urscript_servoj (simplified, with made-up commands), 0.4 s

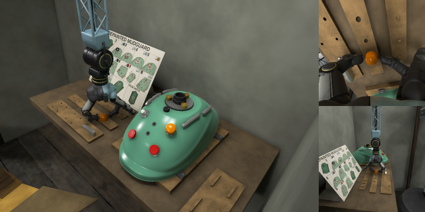R joints -18 75 -1 103 15 2 22, 584 166 20, 0 0 -100, 94 -34 0, 43, tips 0 -34 158, 30 122 159, 0 32 160, -30 125 157. Torso joints 792. Base. Camera 148 -490 626, 64 52 -57, 66 -74 7
servoj([-0.3162, 1.3147, -0.0093, 1.7997, 0.2696, 0.0298, 0.3874])
rq_move(183)
set_thumb([0.000, -0.034, 0.158])
set_index([0.030, 0.122, 0.159])
set_middle([0.000, 0.032, 0.160])
set_ring([-0.030, 0.125, 0.157])
set_torso([0.792])
set_base([0.000, 0.000, 0.0000])

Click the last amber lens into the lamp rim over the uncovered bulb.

rq_move(210)
set_thumb([0.000, -0.027, 0.158])
set_index([0.030, 0.125, 0.157])
set_middle([0.000, 0.023, 0.160])
set_ring([-0.030, 0.125, 0.156])
